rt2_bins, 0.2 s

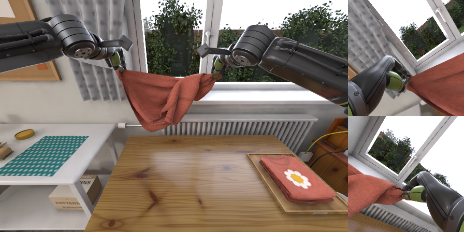R 645 -159 436, 58 0 -82, 82 -1 58, 0, tips 13 42 126, 22 54 127, 2 52 127, -13 47 122, -28 49 109. L 644 195 458, 60 -1 -80, -80 2 -60, 0, tips 15 -41 121, 22 -49 125, 3 -46 125, -13 -47 122, -28 -49 110. Base. Head 0 29. Camera 114 0 542, 88 0 -48, 0 -100 0

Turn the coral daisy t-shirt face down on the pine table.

0 121 127 120 128 128 129 254 128 128 128 128 128 128 128 128 128 128 128 128 128 128 128 120 116 140 128 121 124 255 128 128 128 128 128 128 128 128 128 128 128 128 128 128 128 128 128 128 128 128
